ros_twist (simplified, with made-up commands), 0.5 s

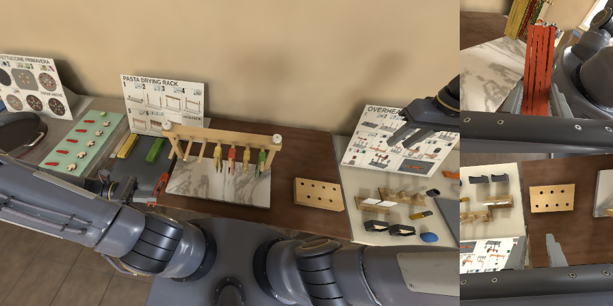R 385 -398 372, 0 0 -100, 0 100 0, 30. L 214 316 141, 18 -95 -25, -90 -27 35, 37. Base. Camera 41 12 731, 55 9 -83, 16 -99 0

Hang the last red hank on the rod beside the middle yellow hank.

right_twist: {linear: {x: -0.001, y: 0.000, z: 0.000}, angular: {x: 0.00, y: 0.00, z: 0.00}}
right_gripper: {position: 0.030}
left_twist: {linear: {x: 0.045, y: -0.210, z: 0.035}, angular: {x: -0.72, y: -0.58, z: -0.26}}
left_gripper: {position: 0.033}
cmd_vel: {linear: {x: 0.000, y: 0.000}, angular: {z: 0.000}}
